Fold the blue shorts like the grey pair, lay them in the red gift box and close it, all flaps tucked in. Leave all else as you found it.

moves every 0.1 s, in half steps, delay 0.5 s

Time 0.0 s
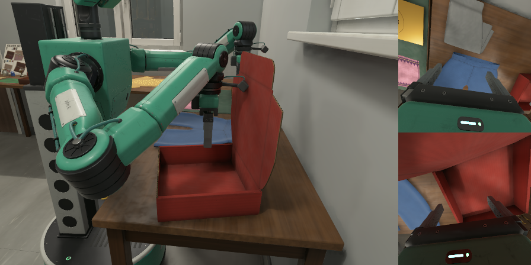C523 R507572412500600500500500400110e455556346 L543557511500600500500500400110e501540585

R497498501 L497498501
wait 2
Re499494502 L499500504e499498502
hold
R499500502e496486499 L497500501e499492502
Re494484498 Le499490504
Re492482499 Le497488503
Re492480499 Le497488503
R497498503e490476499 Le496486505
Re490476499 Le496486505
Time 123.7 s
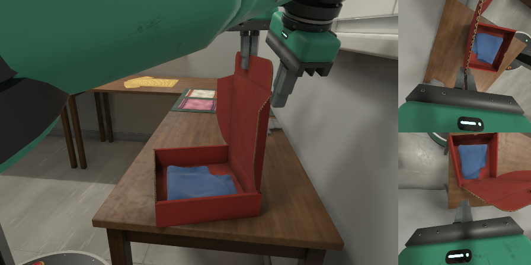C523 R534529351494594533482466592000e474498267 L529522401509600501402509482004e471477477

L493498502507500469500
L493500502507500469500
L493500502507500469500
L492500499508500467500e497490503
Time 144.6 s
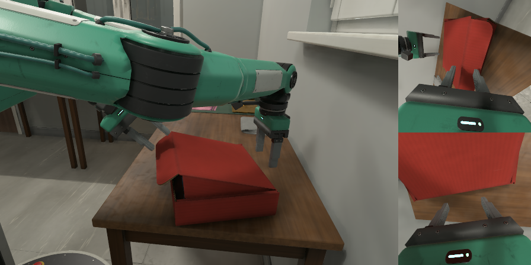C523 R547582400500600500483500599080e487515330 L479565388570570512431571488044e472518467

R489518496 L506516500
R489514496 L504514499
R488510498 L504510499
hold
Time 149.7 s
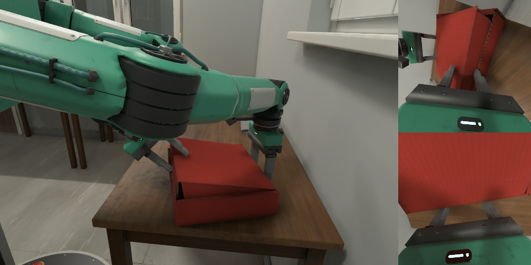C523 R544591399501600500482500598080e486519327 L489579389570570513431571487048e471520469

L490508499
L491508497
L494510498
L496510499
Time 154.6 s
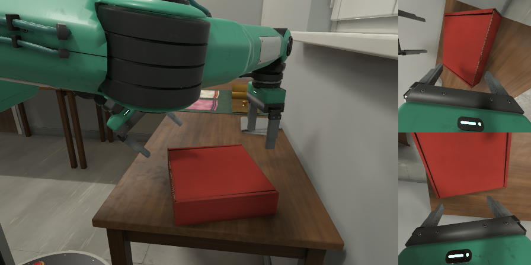C523 R538560391501600500482500598107e489504309 L479562394570570513431571487105e472507473

hold
hold
L498498499
hold
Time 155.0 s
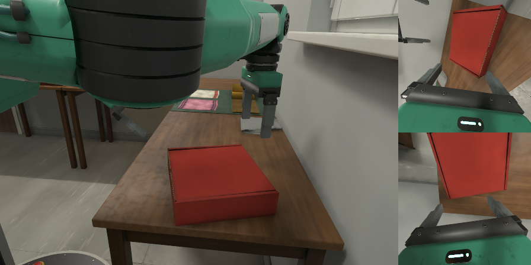C523 R533551384500600500482500598110e488501302 L477552399570571513430571487110e473492475

hold
hold
hold
hold
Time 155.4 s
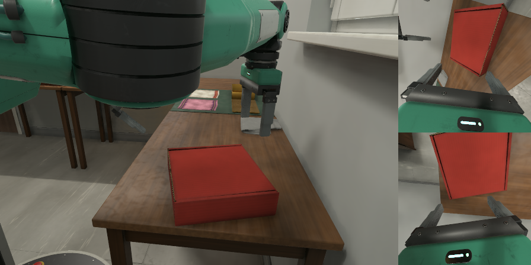C523 R533551384500600500482500598110e488501302 L477552399569571513430571487110e473491475

hold
hold
hold
hold
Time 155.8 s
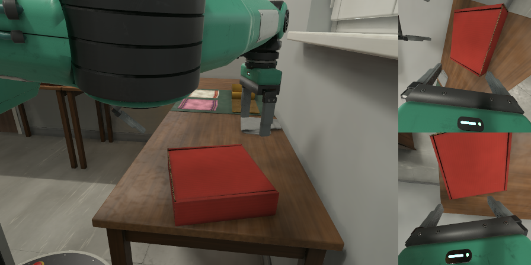C523 R533551384500600500482500598110e488501302 L477552399570571513430571487110e473491475

hold
hold
hold
hold
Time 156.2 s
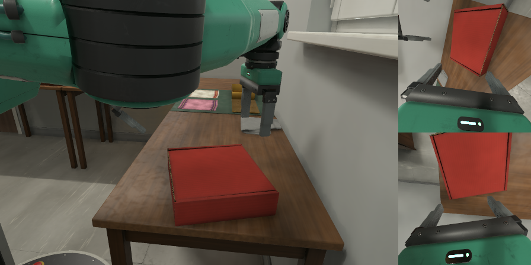C523 R533551384500600500482500598110e488501302 L477552399570571513430571487110e473491475

done
